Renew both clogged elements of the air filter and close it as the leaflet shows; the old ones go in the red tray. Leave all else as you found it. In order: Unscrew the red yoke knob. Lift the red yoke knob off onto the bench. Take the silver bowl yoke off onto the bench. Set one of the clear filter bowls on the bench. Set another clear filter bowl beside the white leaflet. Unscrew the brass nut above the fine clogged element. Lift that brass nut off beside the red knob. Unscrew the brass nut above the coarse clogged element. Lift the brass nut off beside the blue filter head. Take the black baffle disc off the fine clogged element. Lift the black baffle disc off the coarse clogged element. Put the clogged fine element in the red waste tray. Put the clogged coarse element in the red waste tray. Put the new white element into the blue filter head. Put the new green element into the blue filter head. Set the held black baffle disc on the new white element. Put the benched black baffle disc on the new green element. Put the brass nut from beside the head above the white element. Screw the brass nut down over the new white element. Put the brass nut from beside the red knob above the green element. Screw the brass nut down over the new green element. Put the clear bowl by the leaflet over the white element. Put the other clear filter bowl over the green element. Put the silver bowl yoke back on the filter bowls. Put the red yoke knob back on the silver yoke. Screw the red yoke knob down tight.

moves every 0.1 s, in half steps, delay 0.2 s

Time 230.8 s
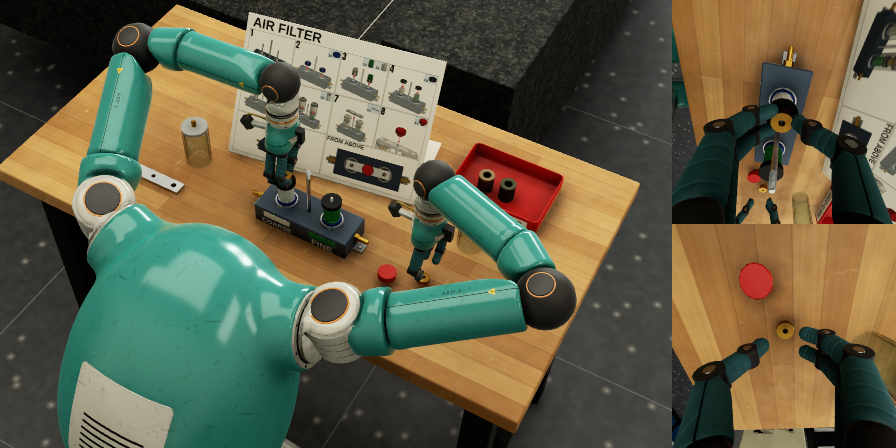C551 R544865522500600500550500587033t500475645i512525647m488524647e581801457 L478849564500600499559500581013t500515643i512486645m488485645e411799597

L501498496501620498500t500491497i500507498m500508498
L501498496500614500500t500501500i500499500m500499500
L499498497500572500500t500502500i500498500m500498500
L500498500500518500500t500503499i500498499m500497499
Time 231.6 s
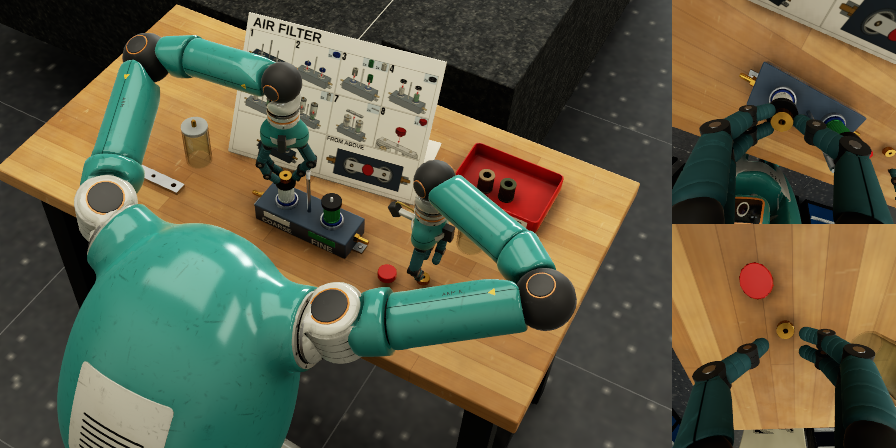C551 R544865522500600500550500587033t500475645i512525647m488524647e581801457 L478848564500600499600500509022t500520644i512482645m488480646e413802597

L497500501500380500500t500502501i500498501
L499500502500378500500
L499500502500378500500e490474493
L498500499500380500500t500497500i500504500m500504500
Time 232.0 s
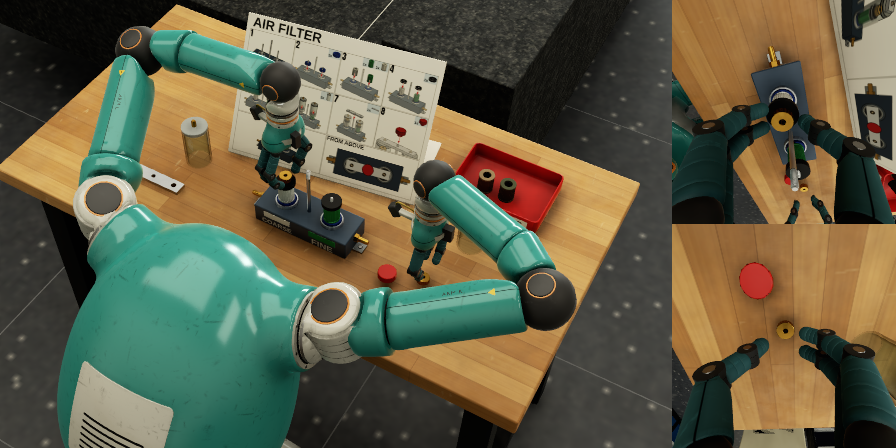C551 R544865522500600500550500587033t500475645i512525647m488524647e581801457 L478848564500600500556500583032t500525645i512475647m488476646e411798596

L498500499500380500500t500496500i500505500
L498502499500388500500i500505500m500504500e492476491
L498500499500430500500t500496500i500505500m500504500
L498500499500474500500t500496500i500505500m500504500
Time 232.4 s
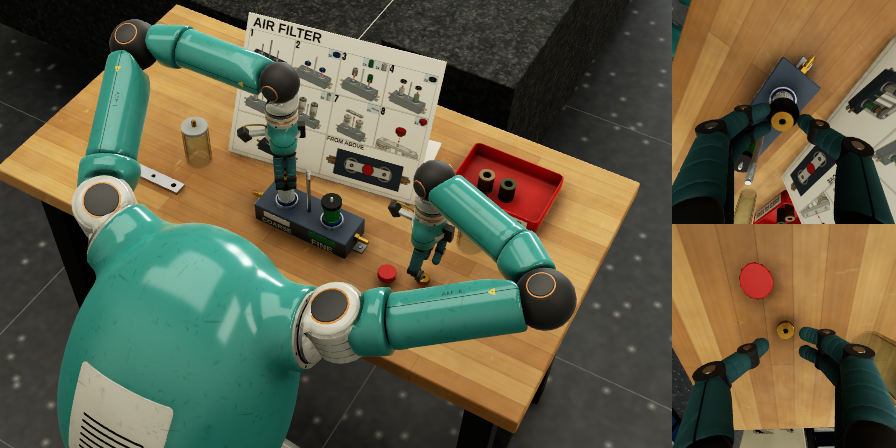C551 R544865522500600500550500587033t500475645i512525647m488524647e581801457 L478848564501600500471500596026t500522645i512479647m488479646e409792594

L500500500i500505500m500504500
Lt500496501i500505500m500504500
L500500500500504500500t500501500i500501499m500501500
L500500500500528500500t500486494i500512495m500511496
